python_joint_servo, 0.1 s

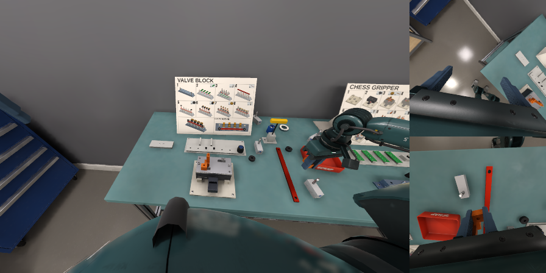R joints 63 95 -79 116 -95 75 25, 322 -450 958, 0 0 -100, 5 100 0, 22. L joints -3 119 17 111 -69 81 -133, 403 400 1210, 24 8 -97, 34 -94 0, 110. Torso joints 465. Base. Head -10 45. Camera 109 -14 1395, 70 -12 -71, -17 -98 0
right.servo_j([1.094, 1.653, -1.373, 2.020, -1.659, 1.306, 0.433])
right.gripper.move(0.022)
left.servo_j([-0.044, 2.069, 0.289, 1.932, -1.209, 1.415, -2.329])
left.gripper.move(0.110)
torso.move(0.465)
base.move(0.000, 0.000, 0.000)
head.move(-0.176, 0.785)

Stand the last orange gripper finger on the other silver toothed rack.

right.servo_j([1.093, 1.581, -1.336, 2.068, -1.684, 1.353, 0.167])
right.gripper.move(0.000)
